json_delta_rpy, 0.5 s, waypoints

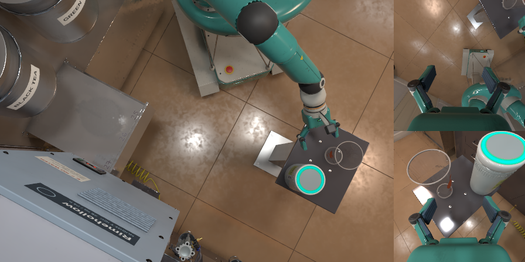R 648 33 67, 77 7 -64, 9 -100 0, 96. L 534 318 261, 0 0 -100, 0 -100 0, 96. Camera 585 -348 1228, -7 1 -100, 29 96 -1

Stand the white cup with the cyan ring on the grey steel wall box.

{"right": {"position": {"x": -9.5, "y": -85.6, "z": 16.0}, "rotation": {"roll": -0.1, "pitch": 0.4, "yaw": -0.2}}, "left": {"position": {"x": 0.1, "y": -0.1, "z": -0.6}, "rotation": {"roll": 0.1, "pitch": 0.0, "yaw": 0.0}}}
